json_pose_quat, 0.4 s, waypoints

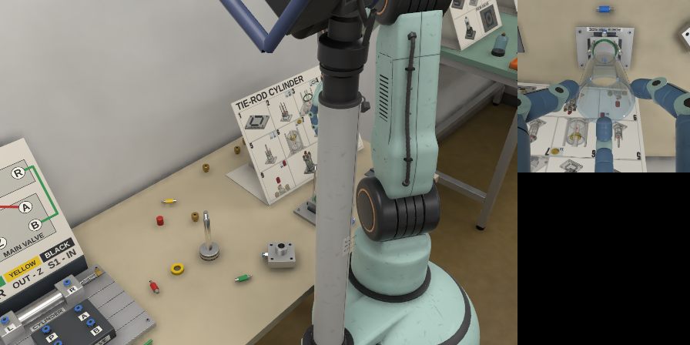R 322 -149 240, 0 0 -100, 36 93 0, 50, tips 0 -36 146, 33 19 147, -21 13 147. Base. Camera -405 609 916, 64 -47 -61, -60 -80 0
{"arm": {"position": [0.322, -0.149, 0.240], "rotation": [0.001, -0.181, -0.983, 0.001], "gripper": 0.050, "thumb": [0.000, -0.036, 0.146], "index": [0.033, 0.019, 0.147], "middle": [-0.021, 0.013, 0.147]}, "base": [0.000, 0.000, 0.000]}

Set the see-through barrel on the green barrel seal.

{"arm": {"position": [0.323, -0.149, 0.227], "rotation": [-0.002, -0.184, -0.983, -0.005], "gripper": 0.035, "thumb": [0.000, -0.029, 0.145], "index": [0.024, 0.013, 0.145], "middle": [-0.014, 0.009, 0.144]}}
